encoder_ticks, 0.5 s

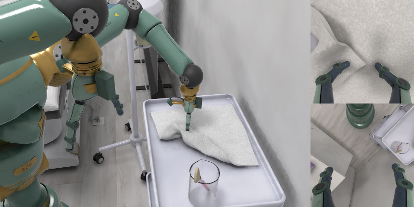R joints 142 12 -104 77 136 -98 -27, 358 11 1224, 0 0 -100, 0 100 0, 83, tips 0 -50 96, 0 49 97. L joints 46 103 -75 105 95 -55 -59, 238 450 867, 2 -4 -100, -50 87 -5, 36, tips 0 24 97, 0 -23 97. Torso joints 382. Camera 652 -213 1535, -51 62 -60, 78 63 -1
3661,2187,865,2929,3590,929,1736,83,0,-50,96,0,49,97,2573,3217,1198,3237,3124,1420,1376,36,0,24,97,0,-23,97,382

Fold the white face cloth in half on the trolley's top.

3660,2186,864,2927,3590,929,1736,83,0,-49,96,0,49,97,2571,3212,1197,3232,3122,1423,1376,26,0,19,97,0,-18,97,382
